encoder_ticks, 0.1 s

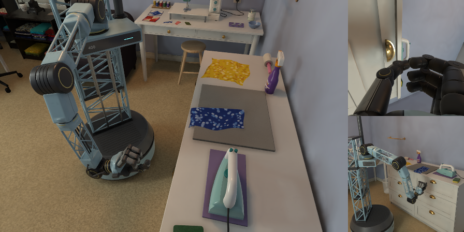R joints 37 97 12 79 -83 -102 3, 756 -77 173, 64 65 41, -29 -29 91, 0, tips 0 0 176, 30 14 133, 0 14 132, -30 14 132. Torso joints 593. Camera 1306 -297 978, -62 41 -68, 54 84 1
2464,3148,2187,2948,1106,890,2078,0,0,0,176,30,14,133,0,14,132,-30,14,132,593

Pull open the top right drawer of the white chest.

2464,3145,2187,2953,1106,889,2076,0,0,0,176,30,14,133,0,14,133,-30,14,133,574
